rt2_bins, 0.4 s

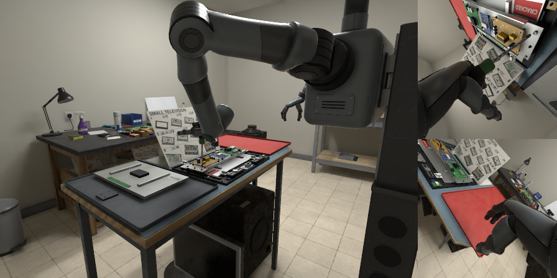R 447 -535 184, 0 1 -100, 86 51 0, 63, tips 16 7 123, 27 86 125, 6 86 125, -16 86 121. L 578 197 188, 88 40 -24, -35 91 23, 28, tips 16 6 124, 24 -38 69, 6 -39 65, -13 -38 59. Base. Camera -131 809 370, 67 -71 -22, -73 -69 -1

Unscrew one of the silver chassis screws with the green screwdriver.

0 128 128 128 128 128 128 90 128 128 128 128 128 128 128 128 128 128 128 128 130 114 129 127 127 70 178 128 128 128 128 128 128 128 128 128 128 128 128 128 128 128
